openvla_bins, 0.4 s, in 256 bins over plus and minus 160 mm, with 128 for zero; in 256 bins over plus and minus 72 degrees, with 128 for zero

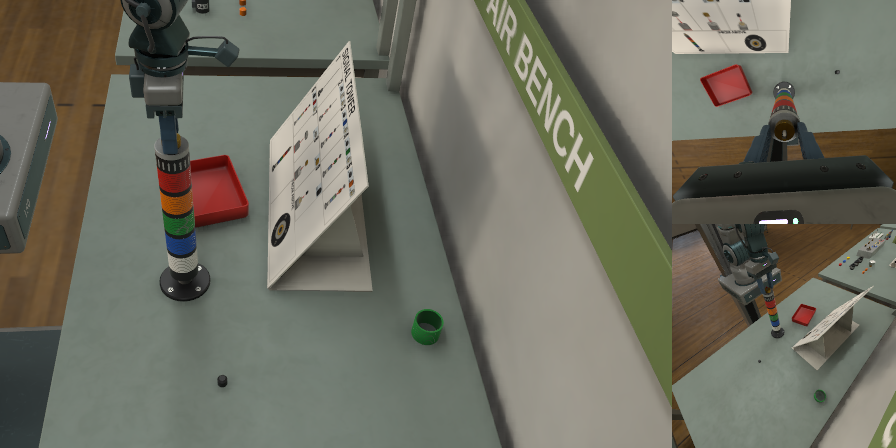R -242 -130 1021, -9 69 72, 13 72 -68, 38. Base. Camera 1000, 9 -69 -72

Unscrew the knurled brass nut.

128 128 128 120 186 189 87 128 128 128
